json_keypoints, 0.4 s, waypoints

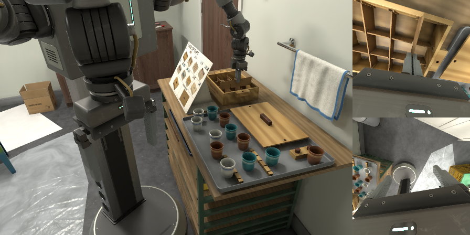R 544 -275 431, 0 0 -100, 0 -100 0, 110. L 149 725 108, 0 0 -100, 86 -52 0, 2. Base. Camera 863 -449 718, -62 58 -53, 71 70 -7
{"right": {"points": [543.7, -275.3, 550.6, 543.6, -210.3, 430.6, 543.6, -340.3, 430.6]}, "left": {"points": [148.7, 724.9, 228.1, 158.1, 719.3, 108.1, 139.4, 730.6, 108.1]}, "base": [0.0, 0.0, 0.000]}

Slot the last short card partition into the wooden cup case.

{"right": {"points": [543.8, -275.2, 550.6, 543.7, -210.2, 430.6, 543.7, -340.2, 430.6]}, "left": {"points": [148.7, 725.3, 218.0, 157.3, 720.3, 98.0, 140.2, 730.6, 98.0]}}
